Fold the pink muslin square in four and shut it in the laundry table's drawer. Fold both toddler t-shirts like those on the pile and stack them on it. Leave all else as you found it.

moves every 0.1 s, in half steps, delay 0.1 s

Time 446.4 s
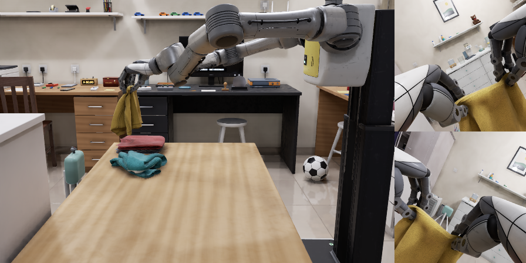C515 R430556654458587474412454490002t517539635i525557637m506559637r489552632e542529729 L433559625459588525589545488002t518455633i525439635m507437635r489442631e522502538

R460506512496500515500t502519494 L457504507503500515500t501490497e497546536
R464508510497500513500t502519493 L461506505502500514500t501490496
R467502507499500512500t502519493 L465504506501500511500t501490496
R475504506498502509500t502519494 L474506505503500510500t501490496
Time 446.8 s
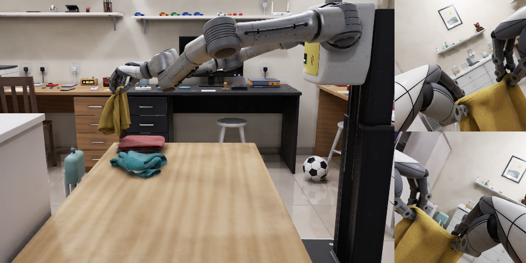C515 R420557657450582472416446490002t517540635i525557637m506559637r489552632e542534724 L423560628451583526584553489001t518455633i525438635m507437635r489442631e522510545

R482500504499502507500t502519494 L482500504t501490496
R493498502t502519494 L494500501501500506500t501490496
Rt502519494 Lt501490496
Rt502519494 Lt501490496
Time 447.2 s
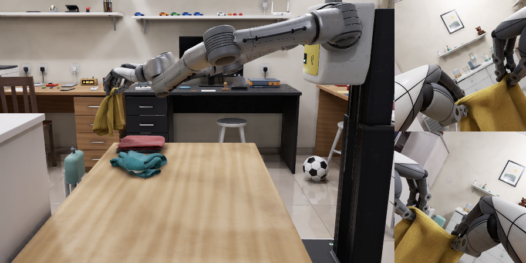C515 R416558658446580472419442491002t517540635i525557637m506559637r489552632e541538720 L418562629447580527581557489001t518455633i525439635m507437635r489442631e522515549

Rt502519494 Lt501490496
Rt502519494 L501498498t501490496
Rt502519493 Lt501490497
Rt502519493 Lt501490497
